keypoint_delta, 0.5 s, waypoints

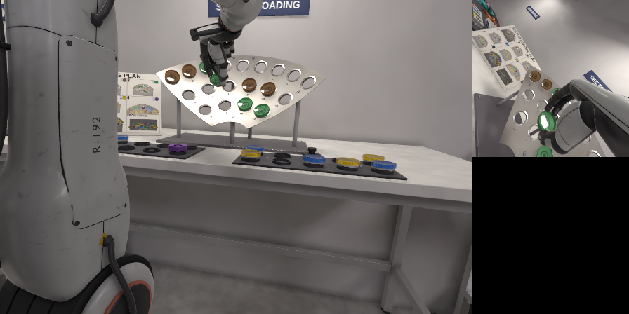R -63 -82 877, 9 78 62, -49 -50 71, 46, tips 21 33 176, 34 100 178, 9 100 178, -15 60 79, -31 60 72. Base. Camera 1007, 1 21 98, 100 -5 0

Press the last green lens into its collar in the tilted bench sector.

R509464581495429586499426536t504538489i498481495m499482494r500500500l501500500
